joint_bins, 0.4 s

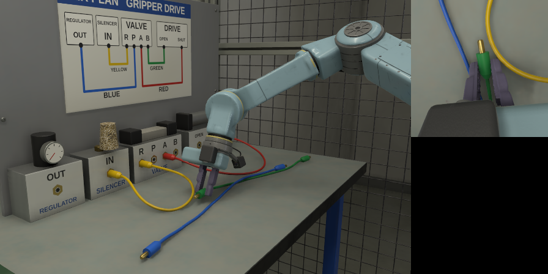R joints 41 66 62 95 -55 56 -82, 610 31 27, 0 41 -91, 100 7 3, 15. Torso joints 536. Base. Camera 140 681 324, 58 -79 -21, -81 -59 0

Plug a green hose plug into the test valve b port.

132 109 124 132 139 106 183 1 128 128 128 128
